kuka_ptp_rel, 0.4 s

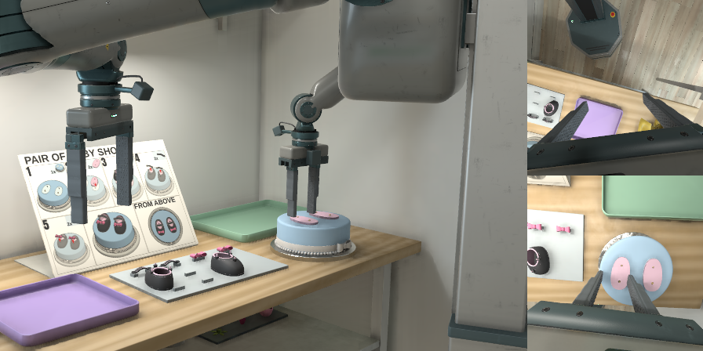R joints 20 83 -62 103 71 -52 -126, 368 -581 114, 1 1 -100, -50 -87 -1, 57. L joints 73 36 -91 117 -107 87 -98, 503 137 266, 0 0 -100, 0 100 0, 128. Torso joints 944. Base. Camera -131 1167 549, 32 -93 -19, -94 -33 2

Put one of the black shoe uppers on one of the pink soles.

R: PTP_REL {A1 7.45, A2 -7.95, A3 -1.18, A4 3.42, A5 -5.29, A6 -10.29, A7 11.86}
R: GRIP(61.3)
L: PTP_REL {A1 -0.03, A2 -0.05, A3 -0.03, A4 -0.02, A5 -0.06, A6 0.00, A7 0.04}
